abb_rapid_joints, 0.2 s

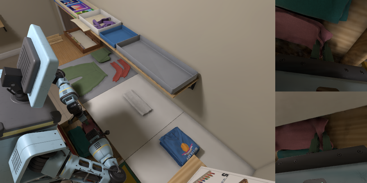R joints 76 47 -96 128 36 -71 -91, 327 -143 705, 18 17 -97, 2 -99 -17, 10. L joints 84 30 -104 122 37 -74 -79, 328 59 705, 18 -16 -97, 1 99 -16, 10. Torso joints 408. Base. Camera 201 -669 1831, 44 49 -75, 77 -64 3
T_ROB_R: MoveAbsJ [76.1,47.2,-95.9,128.3,35.7,-70.5,-91.2], vmax, fine, tool0;
T_ROB_R: g_MoveTo 10.5;
T_ROB_L: MoveAbsJ [83.6,30.3,-103.5,122.2,37.5,-74.2,-78.9], vmax, fine, tool0;
T_ROB_L: g_MoveTo 9.8;
Set_torso [408.0];
Set_base [0.0,0.0,0.0];

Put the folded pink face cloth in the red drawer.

T_ROB_R: MoveAbsJ [77.1,45.8,-97.3,126.5,35.2,-70.7,-90.4], vmax, fine, tool0;
T_ROB_R: g_MoveTo 6.3;
T_ROB_L: MoveAbsJ [83.4,29.4,-103.9,120.4,36.9,-74.2,-79.2], vmax, fine, tool0;
T_ROB_L: g_MoveTo 5.0;
Set_torso [408.9];
Set_base [0.1,-0.1,0.0];
